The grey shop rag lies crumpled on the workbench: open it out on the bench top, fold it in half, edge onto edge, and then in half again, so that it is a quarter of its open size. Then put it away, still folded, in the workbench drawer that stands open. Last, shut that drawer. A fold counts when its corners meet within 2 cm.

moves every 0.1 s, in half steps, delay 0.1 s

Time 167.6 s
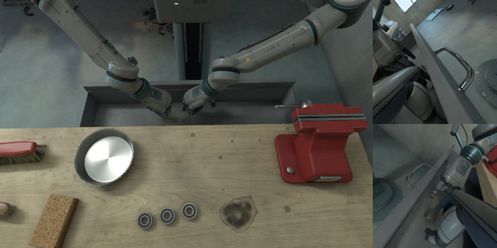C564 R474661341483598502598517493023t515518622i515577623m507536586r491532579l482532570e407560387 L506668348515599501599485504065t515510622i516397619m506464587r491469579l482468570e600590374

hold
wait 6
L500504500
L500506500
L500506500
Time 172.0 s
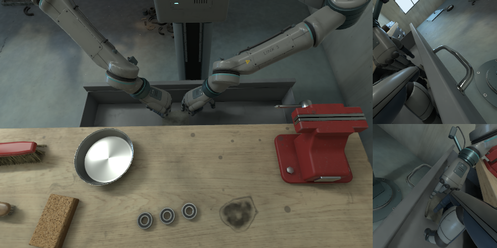C564 R474661341483598502598517493023t515518622i515577623m507536586r491532579l482532570e407560387 L506670348514599500599486504065t515510622i515396618m506464587r491469579l482468570e600591374

hold
Li500502500
Li500504501
Li500505501
L502508500i500507502
Li501509503
L502506500i501510503
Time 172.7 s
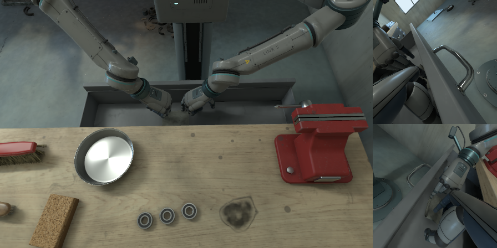C564 R473661341483598502598517493023t515518622i515577623m507536586r491532579l482532570e408560387 L506670348514599500599486504065t515510622i515397618m506464587r491469579l482468570e600591374

Li501511503
L504508499i501511503
R500506500
R502514500
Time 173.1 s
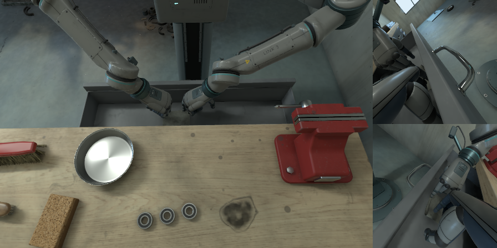C564 R473661341483598502598517493023t515518622i515577623m507536586r491532579l482532570e408560387 L506670347513599500599487504062t515510622i516403620m506464587r491469579l482468570e600591374

R504524499
R502526500 L504508499
R500522502
R496516503
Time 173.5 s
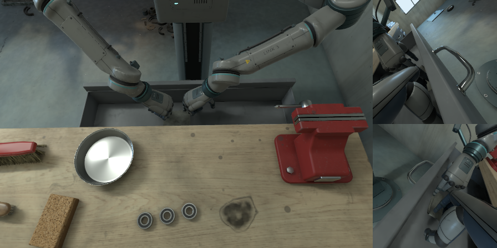C564 R474666341483598502598518493023t515518622i515577623m507536586r491532579l482532570e408562385 L506670347513599500599487504061t515510622i516405621m506464587r491469579l482468570e600591374

R492510503 Li501505501
R490506501 Li501504501
R488504502
R488504504 Li501503500
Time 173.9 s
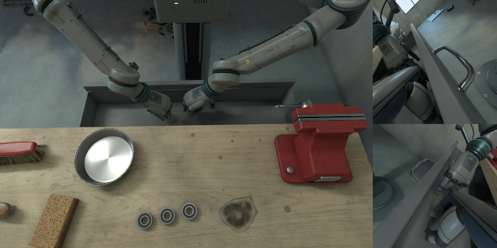C564 R472668342483599501598517493023t515518622i515577623m507536586r491532579l482532570e408563385 L506670347514599500599486504061t515510622i516405621m506464587r491469579l482468570e600591374

R490504503
R492504501 Li501503500
hold
L502506502
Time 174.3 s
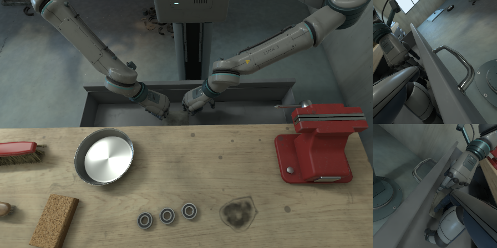C564 R471668342483599501598517493024t515518622i515579623m507536586r491532579l482532570e406563387 L506670347514599500599486504061t515510622i516404620m506464587r491469579l482468570e600591374

Ri501498500 Li501505501
Ri501497500 L502508500
Ri501497499 Li501506502
R496504501i501497499 Li501507502
R494504501
R492504501i500498500
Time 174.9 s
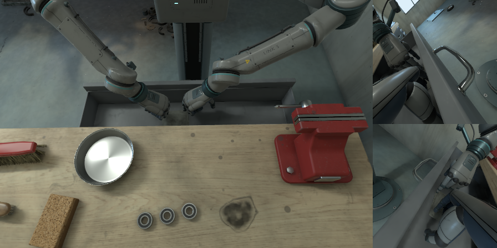C564 R471668343483599501598517493024t515518622i515577622m507536586r491532579l482532570e406563387 L506670347514599500599486504061t515510622i516405621m506464587r491469579l482468570e600591374

R494502501
R496498501 Li500505501
R498494500
R498486498i500500501 L504504501
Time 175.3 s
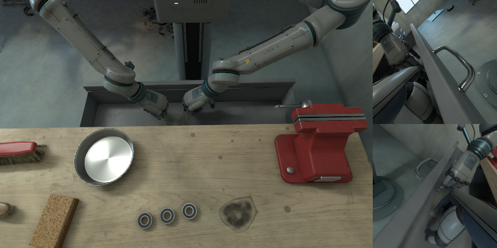C564 R469668343483599501598517493023t515518622i515576622m507536586r491532579l482532570e405563387 L506670347514599500599486504061t515510622i516405621m506464587r491469579l482468570e600591374

R498480498 L504496501i500504501
R492468499i500501500 L504482499
R488454498 L506466499i501500500
R481446497 L512448498i500491498
